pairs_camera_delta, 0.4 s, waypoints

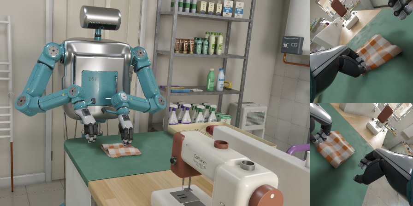R -297 161 1493, -3 97 25, 57 22 -80, 32, tips 15 23 125, 21 70 125, 4 70 125. L -145 192 1586, -5 98 17, -52 -17 84, 0, tips 16 -42 123, 21 -55 124, 4 -54 124. Base. Camera 1417, 7 -97 -21

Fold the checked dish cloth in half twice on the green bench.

R: position x=+0 y=+0 z=+0 grip=+1 thumb thumb_x=+0 thumb_y=+0 thumb_z=+0 index index_x=+0 index_y=+0 index_z=+0 middle middle_x=+0 middle_y=+0 middle_z=+0 | L: position x=+1 y=-8 z=+0 rotation rx=-9.8 ry=+1.0 rz=-3.9 thumb thumb_x=+1 thumb_y=-9 thumb_z=-3 index index_x=+0 index_y=+5 index_z=-2 middle middle_x=+0 middle_y=+2 middle_z=-1 | base forward=+0 left=+0 turn_left=+0.0
